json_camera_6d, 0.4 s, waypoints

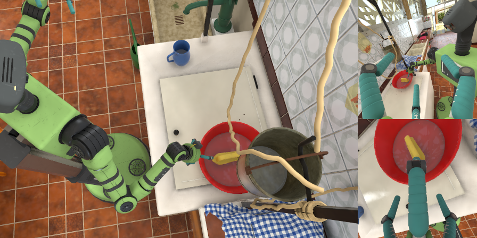R 109 169 1167, 53 17 83, 18 94 -30, 102. L -356 -350 740, 41 89 -21, -88 33 -34, 102. Camera 1379, 0 -30 -95
{"right": {"position": [0.109, 0.169, 1.167], "rotation": [0.832, -0.305, -0.463, 0.177, 0.937, -0.300], "gripper": 0.102}, "left": {"position": [-0.356, -0.350, 0.740], "rotation": [0.228, -0.324, -0.918, -0.882, 0.331, -0.336], "gripper": 0.102}}

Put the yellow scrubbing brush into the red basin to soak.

{"right": {"position": [0.090, 0.167, 1.159], "rotation": [0.836, -0.303, -0.458, 0.176, 0.938, -0.299], "gripper": 0.102}, "left": {"position": [-0.355, -0.350, 0.740], "rotation": [0.228, -0.324, -0.918, -0.881, 0.332, -0.337], "gripper": 0.102}}
